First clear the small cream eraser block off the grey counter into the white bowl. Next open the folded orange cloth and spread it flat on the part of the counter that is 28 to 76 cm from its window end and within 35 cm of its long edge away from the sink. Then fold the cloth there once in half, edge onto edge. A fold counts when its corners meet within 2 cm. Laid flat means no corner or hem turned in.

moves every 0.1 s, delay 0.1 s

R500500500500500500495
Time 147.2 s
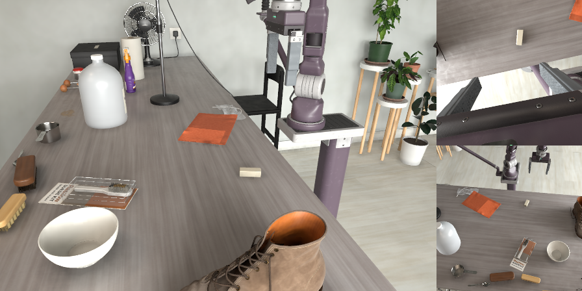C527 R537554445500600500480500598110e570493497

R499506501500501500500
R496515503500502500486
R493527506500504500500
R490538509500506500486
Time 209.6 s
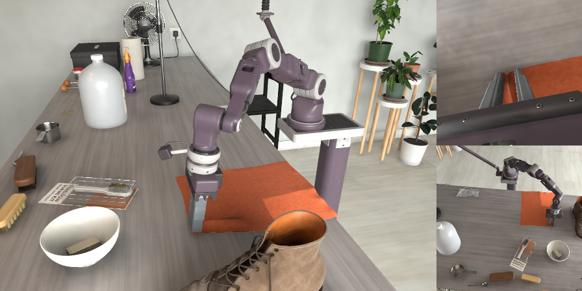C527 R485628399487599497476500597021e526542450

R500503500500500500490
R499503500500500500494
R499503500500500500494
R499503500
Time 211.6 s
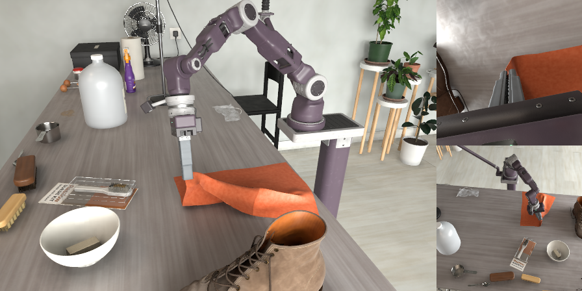C527 R480610422509593464478538590003e514523486

R494530526494500498500
R495528520495500498500e483516524
R496522514497500499500
R498513508
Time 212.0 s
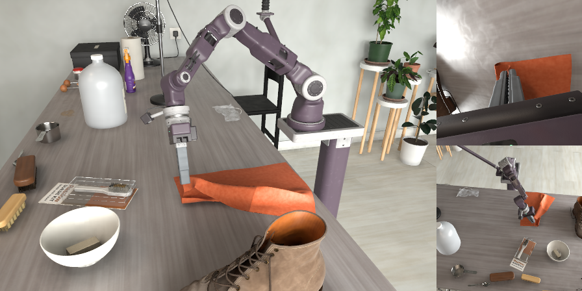C527 R477622432512588455479547586003e507528498

R500505503500500500500
hold
hold
hold
R496501506
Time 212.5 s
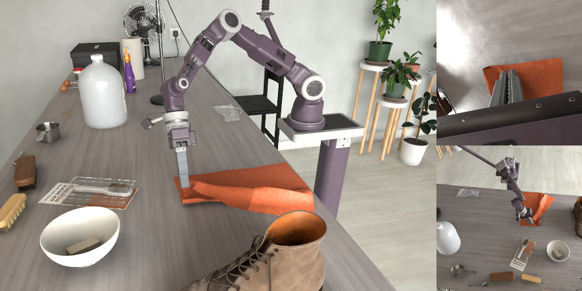C527 R477625434512588454479548585003e506530500

R493502512
R491502514
R492502513500500500522
R495501508
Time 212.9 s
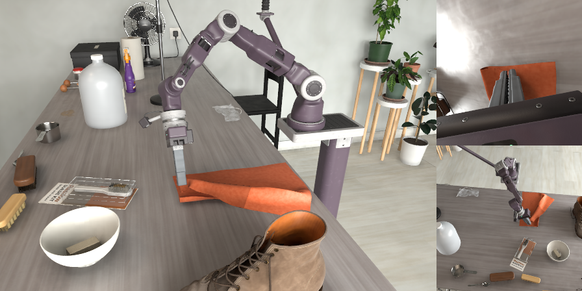C527 R474626439512588454479548585003e505531502

hold
hold
hold
hold
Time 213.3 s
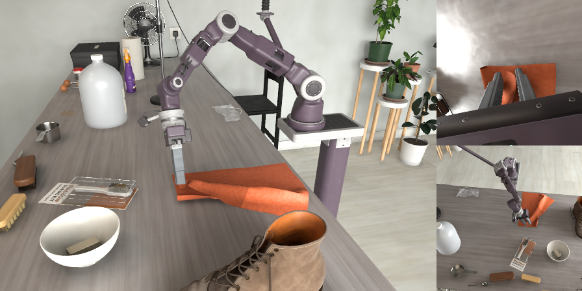C527 R473626440512588454479548585025e504531504

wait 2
R500491503
R499481504
R499472503501500500500
R498470499504500501500
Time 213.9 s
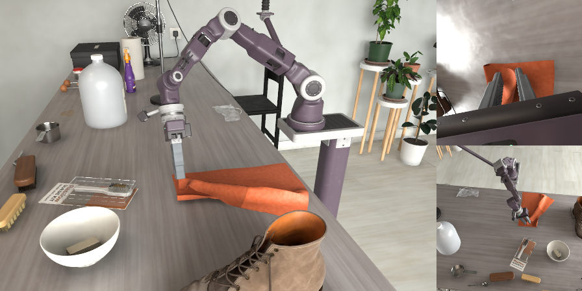C527 R473621441512588454479548585025e506529504

R499478496510499502500
R499488494515499504500
R499494492517499504500
R499495491518499505503
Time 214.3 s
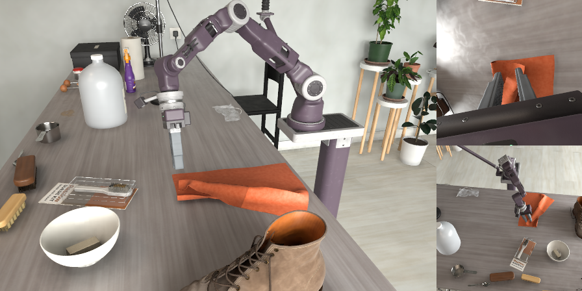C527 R472613440509594468477534591025e511523498

R499496490518499505500
R499496489517500505500
R499496490515500504500
R499497492512500504500
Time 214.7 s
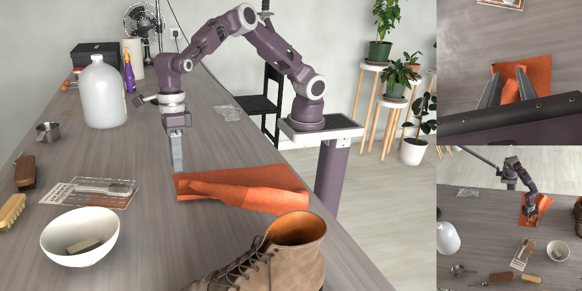C527 R472611435503600491475509596028e515524482

R500499496507500503500
R500500498
hold
hold
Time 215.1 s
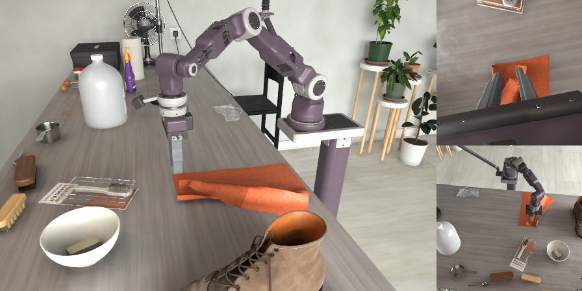C527 R472610434500600500475500597028e517527475

hold
R501506507
R502513514500500499505
R503520521500501499500
R503523524500502500506
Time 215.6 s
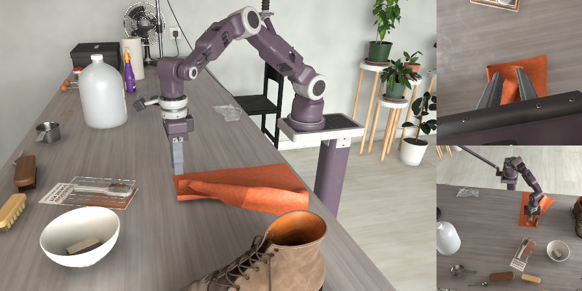C527 R472614437500600500475500597028e516526477

R503524520
R501523513
R501520506e493508502
R500517502
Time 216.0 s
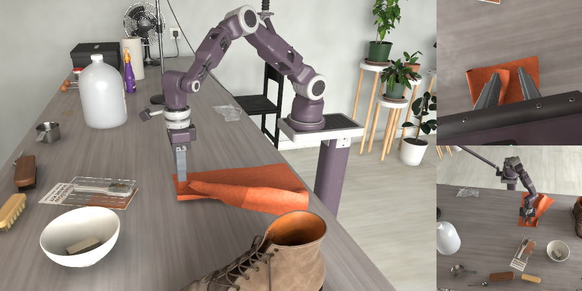C527 R473623444500600500476500597034e515525480

R500513500
R500510500
hold
hold
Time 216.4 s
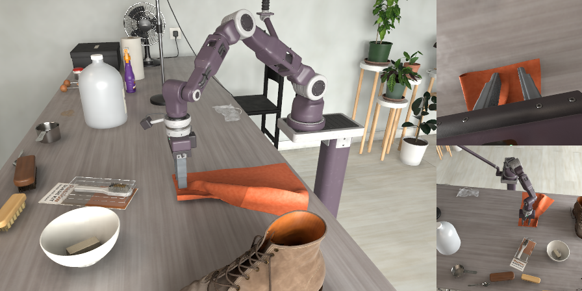C527 R473628445500600500476500597034e513528480

hold
hold
R500501498501500499493
R501502496501500499486
R501502495500500500500
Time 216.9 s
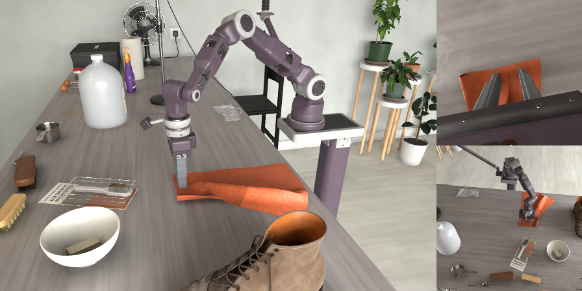C527 R473628444501600500476500597034e513528480

R502502496500500500485
R502502496
R502502496500500500493
R501502496500500500493
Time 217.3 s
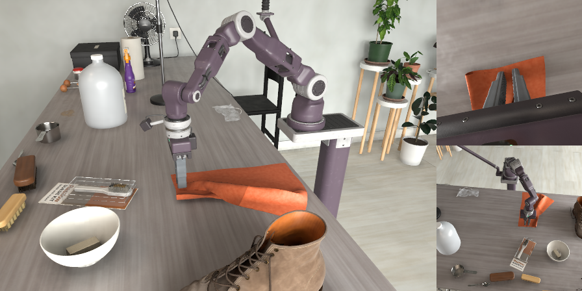C527 R474628443501600500476500597008e513529478

R501502497500500500495
R501502497
R501502497
hold
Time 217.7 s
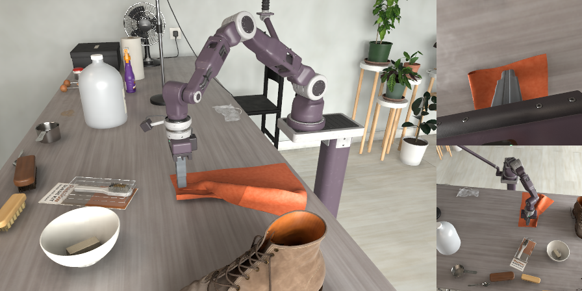C527 R474628441500600500477500597000e513529478

R501500498
R501494494
R502485488
R501477486499501500500
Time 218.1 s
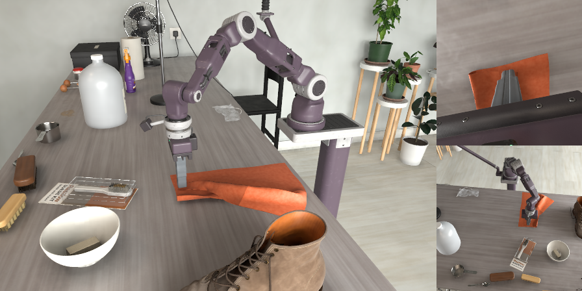C527 R474627440501600500477500597000e514529477

R500473487498501500500
R498472492495501499500
R497474496492500498500
R496482503490500498500
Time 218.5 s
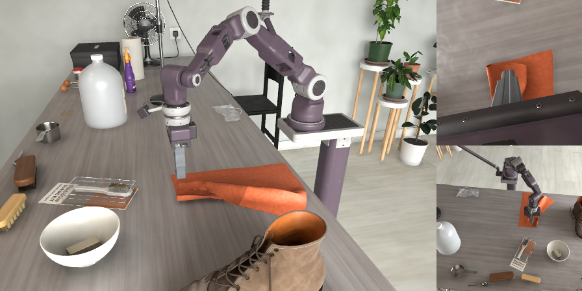C527 R474616435501600495478505597000e516526477

R495492508490500498500
R495505514490500498500
R494514516490500498500
R494521516490500498500
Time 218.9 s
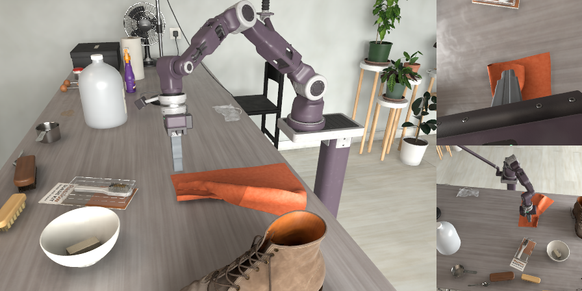C527 R472614439504598481478519596000e514523486

R496524514490500498500
R497523512492500498500
R498520509493500498500
R498512505
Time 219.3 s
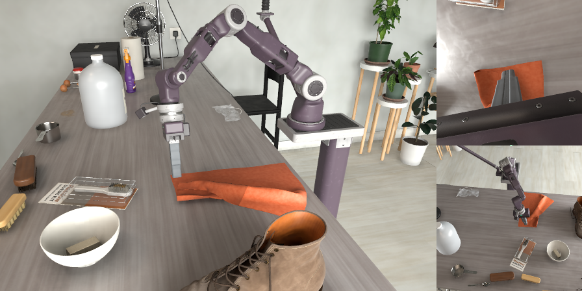C527 R470623444507595469478532592000e509526496

hold
hold
hold
R502499499503500501510
R503498498506500502520
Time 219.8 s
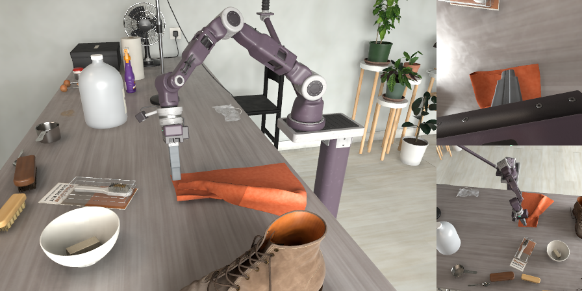C527 R470626445507594467479534592000e507528498

R505496498511499502500
R505494497514499503533
R505494497515499503500
R505495497514499504504
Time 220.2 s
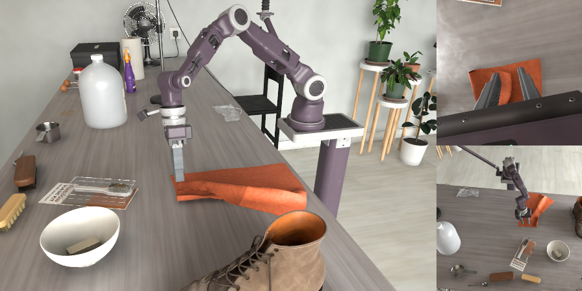C527 R472624444504598482477519595033e511526490

R504500498511499503500
R503504498507500502500
R502510499
R501512499
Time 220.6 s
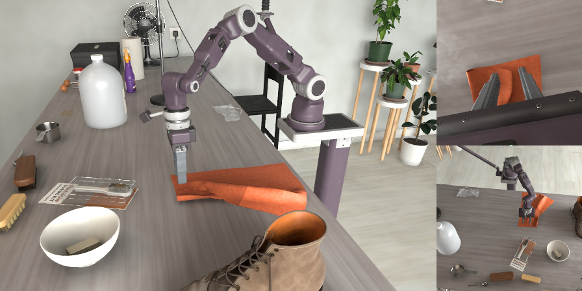C527 R473624443501600495476505597037e515525481

R500512500
R500509500
R500505500
hold
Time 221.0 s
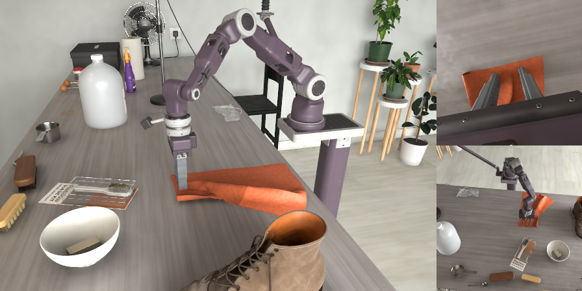C527 R473628443501600495476505597037e514527480

hold
R500501499500499500492
R501502497500499500490
R501501496500500500490
R501501496
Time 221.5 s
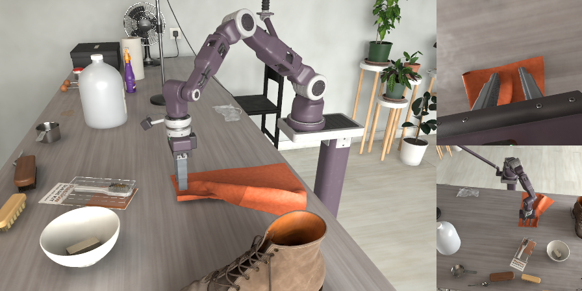C527 R473628443500600495475505597036e514527479

R501501496500500500490
R501501496500500500490e498502500
R501501496500500500493
R501501496
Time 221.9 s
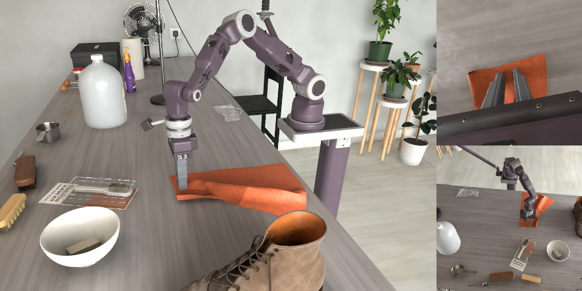C527 R474628441501600495475505597012e514528479

hold
hold
hold
R500502499500500500494
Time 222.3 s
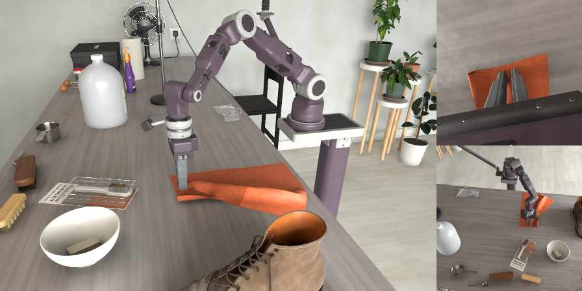C527 R474628440501600495475505597012e514528479

R500502498500500500494
R501502497
R501502497
hold
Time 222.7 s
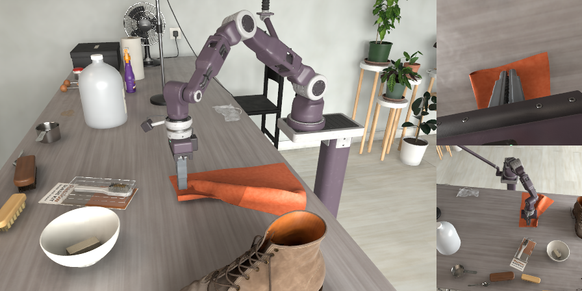C527 R474628440501600496475504597004e514528478

R500501498
R501495494
R501487489
R501480486499500500500
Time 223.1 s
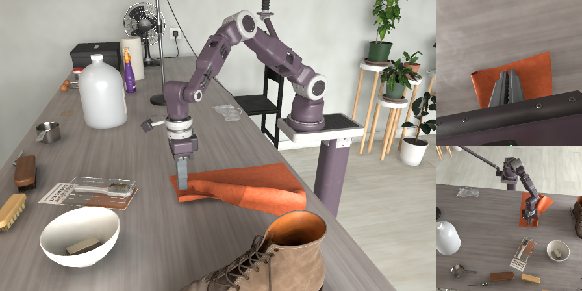C527 R475627438501600496475504597003e514528478

R500477486499500499500
R499475489497500499500
R498475492495500499500
R496479498493500499500
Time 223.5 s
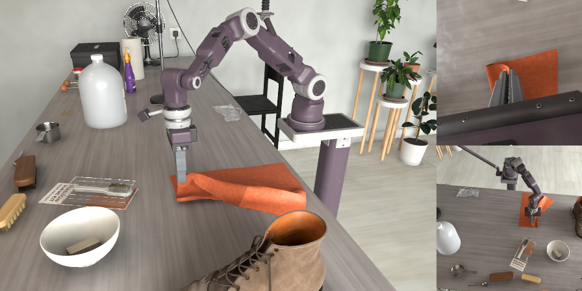C527 R475618433501600493476507597003e516527477

R495487504492500498500
R494499510491500498500
R495510513491500498500
R495516513491500498500
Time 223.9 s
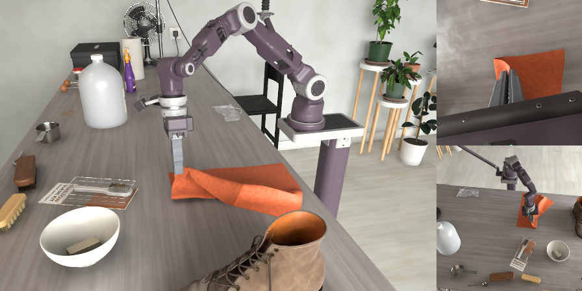C527 R473614435504598482476519595003e515524483

R496516511491500498500
R497516510491500498500
R497515509491500498500
R497515507492500498500
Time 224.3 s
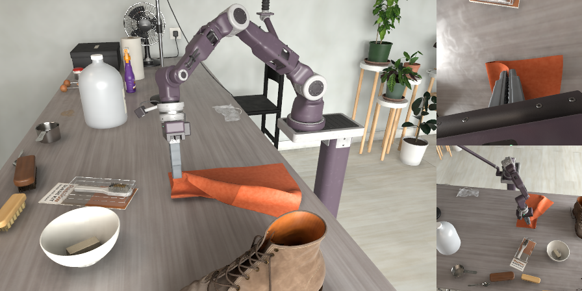C527 R471621439506595470476531592003e510526492

R498513506493500499500
R499508504495500499500
hold
R500500500500500500500
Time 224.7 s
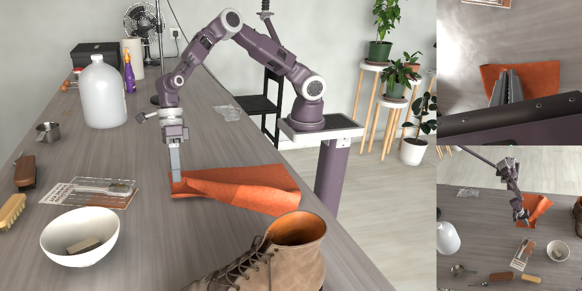C527 R470625441508592461477539589003e506529499

hold
hold
R500495494502500501500
R501488488504500501500
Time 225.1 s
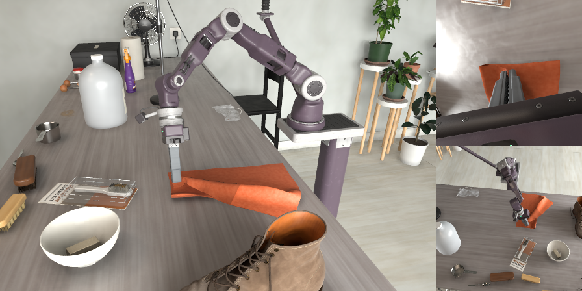C527 R470625441508592462477539589003e506529499

R503483483506500501500
R504482481506500501500
R503482480506500502500
R503483479506500502500
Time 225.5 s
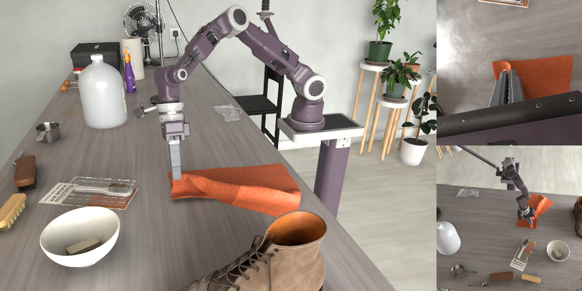C527 R471618435506595469476531592003e510526491

R503483477506500502500
R503483478505500502500
R501481482504500502500
R500479487502501502500
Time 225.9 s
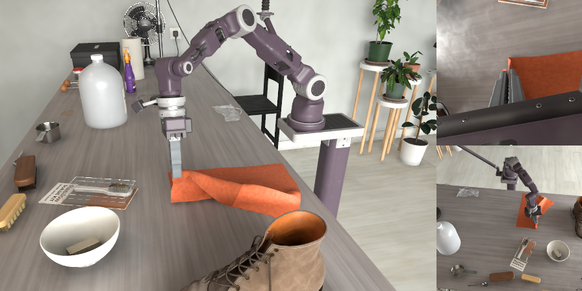C527 R473611426504597477476523594003e514526482

R498479494499501502500
R497482501497500501500
R498489503497500500500
hold
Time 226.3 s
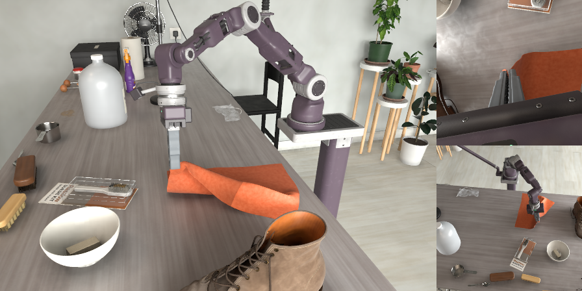C527 R472603424501597476476524594003e516524480

hold
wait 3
R497504507498501499500
R495508515496501497500
R494511522494502496500e487502527
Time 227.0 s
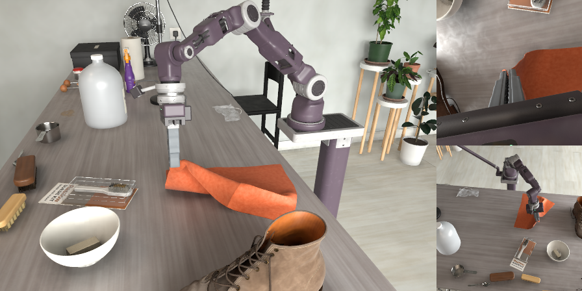C527 R472603425502597474477526594003e516523482

R493513525493502495500e486504530
R492515527493502496500
R493517527493501497500
R494519526494500498500
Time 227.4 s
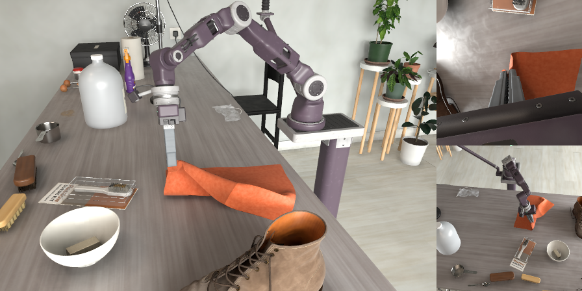C527 R469609435507594465481535592003e511524493

R494520524494500499500
R495522522494500499500
R496523520495500499500
R496522517496500499500
